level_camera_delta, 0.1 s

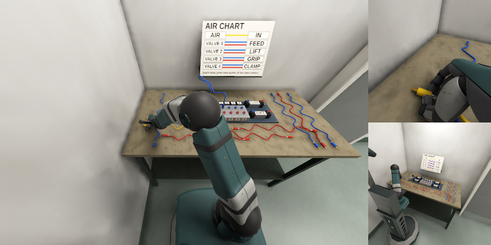R -246 626 520, -56 83 -2, -2 1 100, 1, tips 18 33 107, 19 55 109, 6 44 66. Base. Head 0 49. Camera 1473, 0 75 66, 100 0 0

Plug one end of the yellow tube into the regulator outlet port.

R500492500500500500499t503521486i505477483m500500497 B500500500 E500500
